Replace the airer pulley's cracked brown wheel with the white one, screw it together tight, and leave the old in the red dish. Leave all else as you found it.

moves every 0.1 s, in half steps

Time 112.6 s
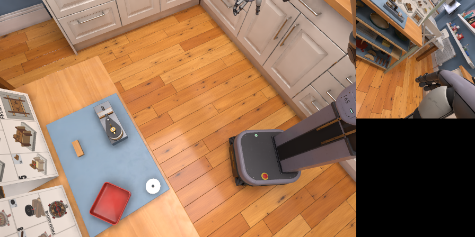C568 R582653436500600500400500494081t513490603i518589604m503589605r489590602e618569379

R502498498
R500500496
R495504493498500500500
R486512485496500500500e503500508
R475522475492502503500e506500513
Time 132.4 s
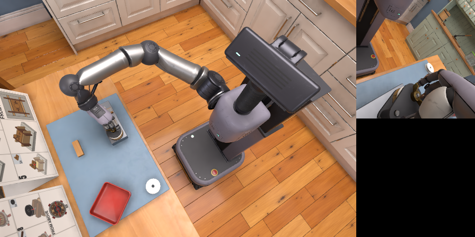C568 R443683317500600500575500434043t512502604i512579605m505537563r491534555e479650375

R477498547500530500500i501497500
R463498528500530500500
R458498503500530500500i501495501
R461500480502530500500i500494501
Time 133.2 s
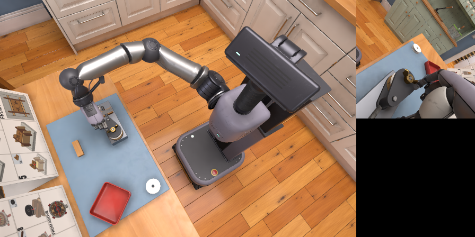C568 R436683315500600500548500412039t512502604i513571606m505537563r491534555e480650377

R558496479500532500500i498504500
R566494498500530500500i499505500
R563494523500530500500i500505499
R551496542500530500500i501505499
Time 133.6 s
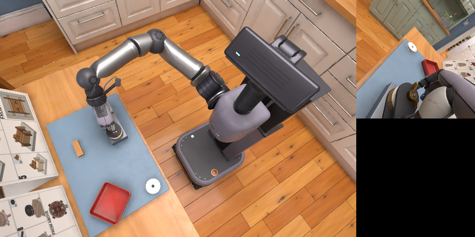C568 R446682315500600501531501405042t512502604i511576605m505537563r491534555e485649388

R528496555498530500500
R507494558498528500500i502501500
R481494546500528500500i502498501
R465496526500528500500i502496501
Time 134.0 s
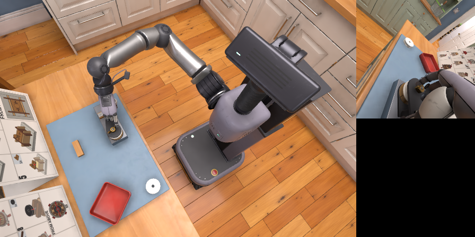C568 R446682323500600500515500401045t512502604i513582605m505537563r491534555e491652398

R456498501502530500500i501494501e495500491
R458500481500530500500i500493501
R471498461500532500500i499494501
R490498449500532500500
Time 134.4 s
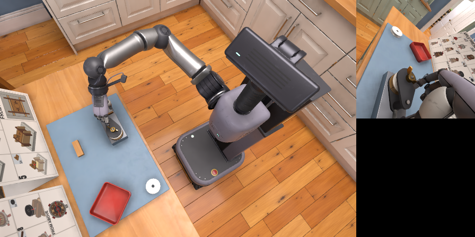C568 R440682321500600500497500400040t512502604i515572606m505537563r491534555e490652396

R518498444500530500500i498501500
R540500449500530500500i498503499
R559500467500530500500i498505499
R565502489500530502500i499506499
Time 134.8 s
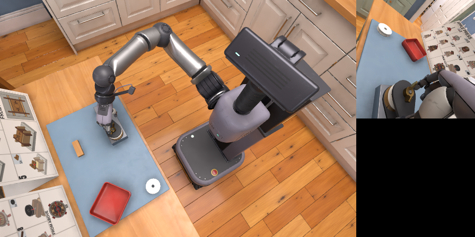C568 R446682314500600500479500402040t512502604i511573605m505537563r491534555e491649396

R564500513500530502500i500506499
R554498532500530500500i501504500
R532498547500530500500e524542550
R510498551500528498500i502498501e515550541
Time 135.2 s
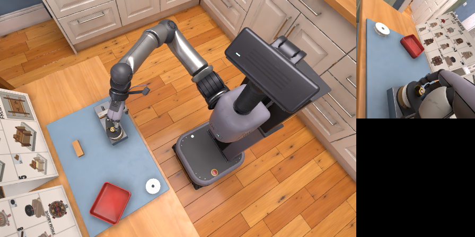C568 R454682319500600500463500407045t512502604i512583604m505537563r491534555e496652403

R481500544500524500500i502495501
R461500533500518500500i501493501
R449500508i500492501
R448500484i498494500
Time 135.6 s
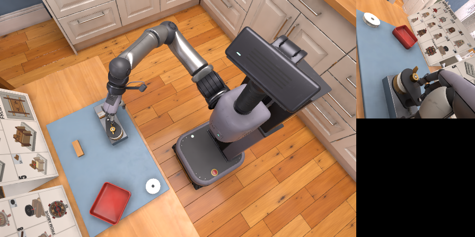C568 R448682324500600500454500411041t512502604i514574606m505537563r491534555e496656406

R459498460
R478498446
R504498443i498503500
R524498447i499505500
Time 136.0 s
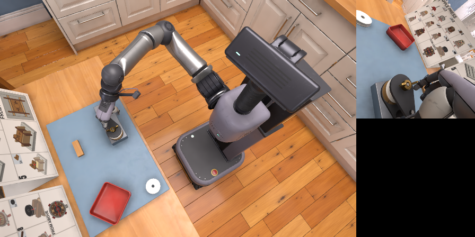C568 R444682316500600500454500411040t512502604i512572605m505537563r491534555e493650400

R544500465i499506500
R555498486i500505500
R554498514i501504500
R544496531i502502500
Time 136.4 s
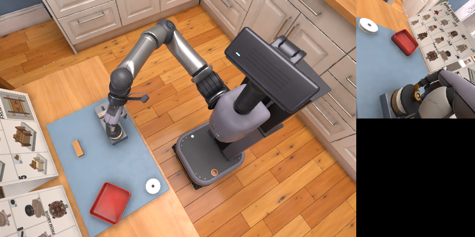C568 R452682314500600500453500411044t512502604i511580605m505537563r491534555e494649400

R528498531i503499500
hold
Ri502495500
Ri501494501
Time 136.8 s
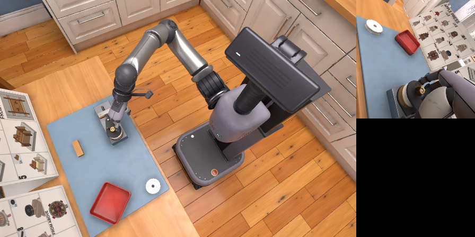C568 R454682317500600500454500411044t512502604i513580605m505537563r491534555e496652404

Ri500494501
R502498500i500494501
R502498502
R500498514i499494500
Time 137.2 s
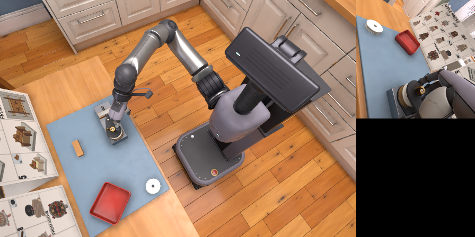C568 R454682317500600500454500411043t512502604i514578605m505537563r491534555e496652404

R498496532e504532518
R484498540e502538518
R466498538e497530510
R452498518
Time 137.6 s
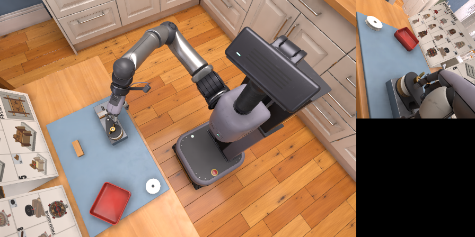C568 R451681324500600500454500411041t512502604i513573605m505537563r491534555e497657407

R447496494i499499501
R456496469
R470496451i499502500
R493498442i499504500
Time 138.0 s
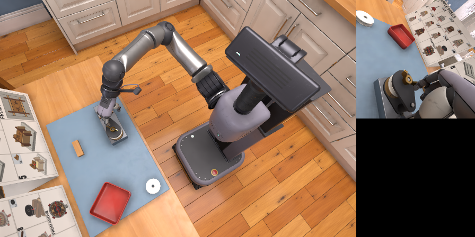C568 R444681319500600500454500411039t512502604i512570606m505537563r491534555e494653402

R515498442i499506499
R539500455i500507499
R555500474i500507499
R558500499500500500500i501505499
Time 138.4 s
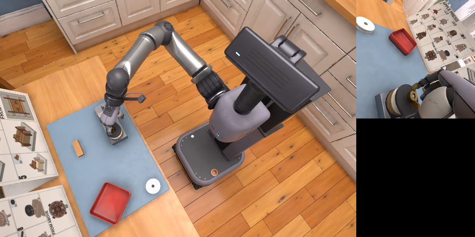C568 R450681313500600500453500411043t512502604i511578605m505537563r491534555e493649399

R553498522i502503500
R533498543
R512498555i502498501
R488500554i502495501
